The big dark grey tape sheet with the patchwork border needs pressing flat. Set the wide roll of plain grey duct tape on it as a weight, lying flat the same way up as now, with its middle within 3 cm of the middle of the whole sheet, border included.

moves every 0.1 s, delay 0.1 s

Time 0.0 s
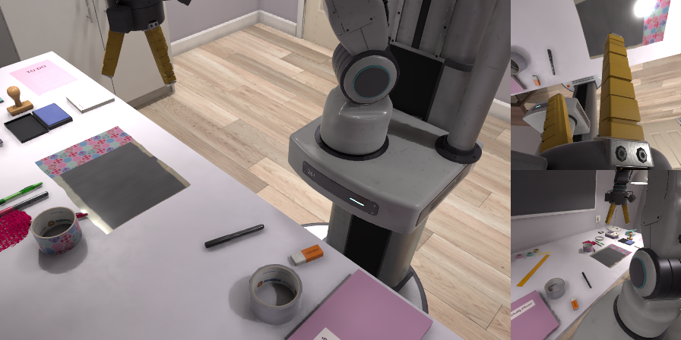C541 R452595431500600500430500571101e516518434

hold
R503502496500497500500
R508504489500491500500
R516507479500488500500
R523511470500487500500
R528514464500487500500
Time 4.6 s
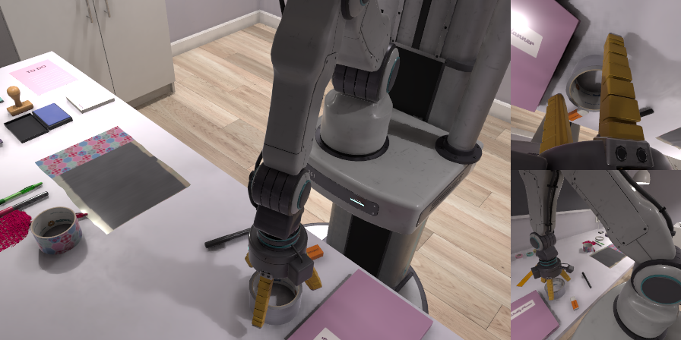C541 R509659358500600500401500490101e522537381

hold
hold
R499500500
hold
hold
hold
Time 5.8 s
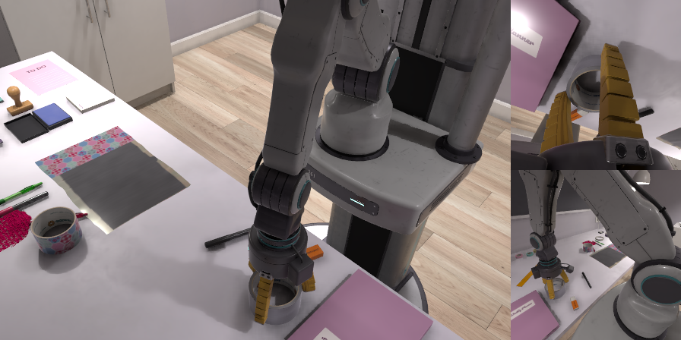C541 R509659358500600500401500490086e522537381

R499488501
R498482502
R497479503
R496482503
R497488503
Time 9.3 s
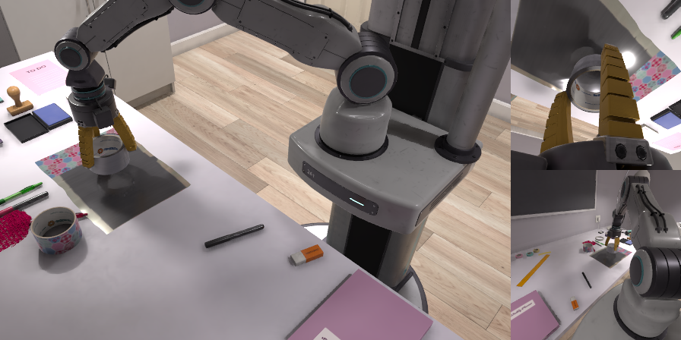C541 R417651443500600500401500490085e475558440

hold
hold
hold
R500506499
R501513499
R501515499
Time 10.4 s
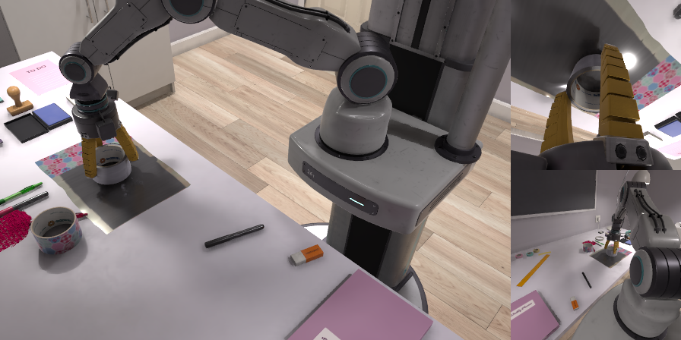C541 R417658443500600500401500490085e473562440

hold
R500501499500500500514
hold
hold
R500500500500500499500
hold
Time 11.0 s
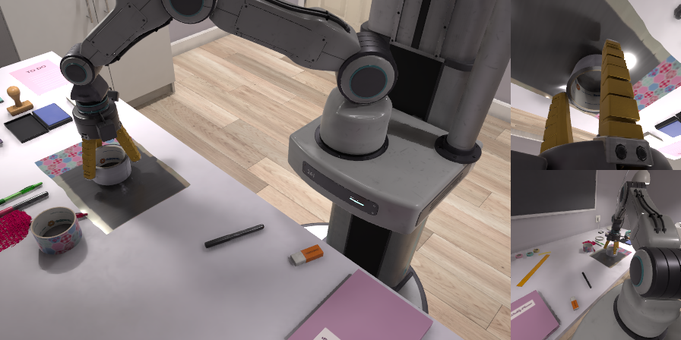C541 R417659443500600500401500490096e473562440

R501500500
R501496500
R500489500
R500479500
R500469500
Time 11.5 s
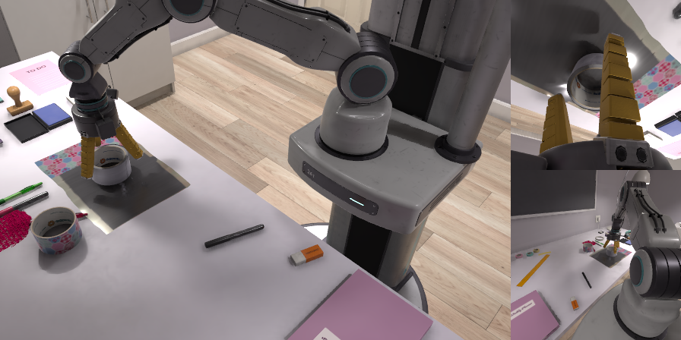C541 R417657443500600500401500490101e474561440

R500462499
R500459499
R501464500
R501474500
R500485500
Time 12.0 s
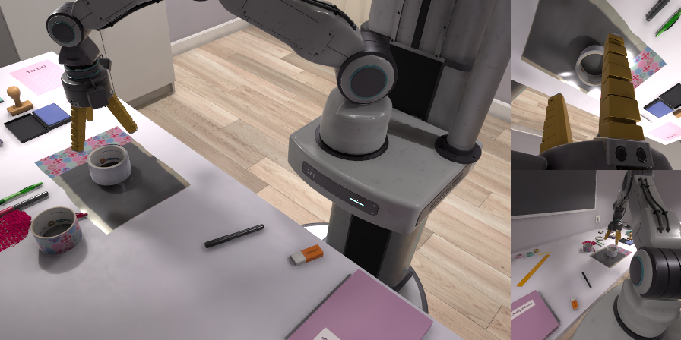C541 R417637443500600500401500490101e479551439

hold
hold
hold
hold
hold
R501500499
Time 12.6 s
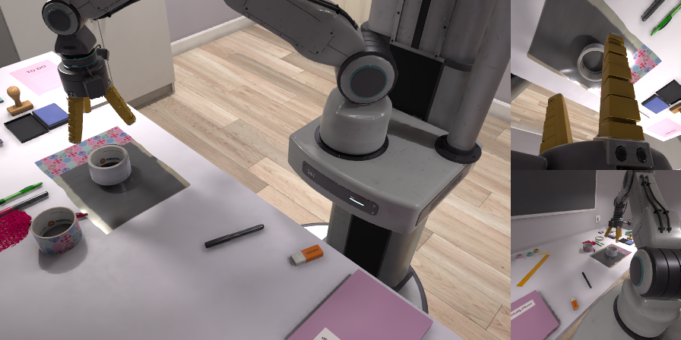C541 R417634443500600500401500490101e479550439

hold
hold
hold
hold
hold
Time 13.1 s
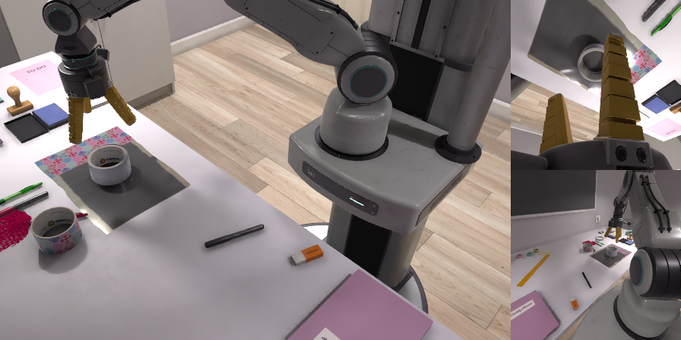C541 R417634443500600500401500490101e480550439

hold
hold
hold
hold
hold
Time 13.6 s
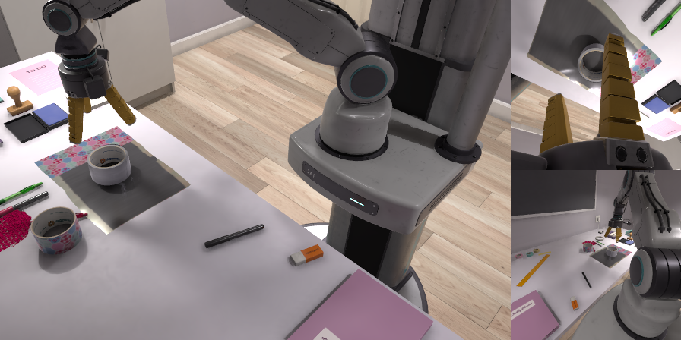C541 R417634443500600500401500490101e480550439

done
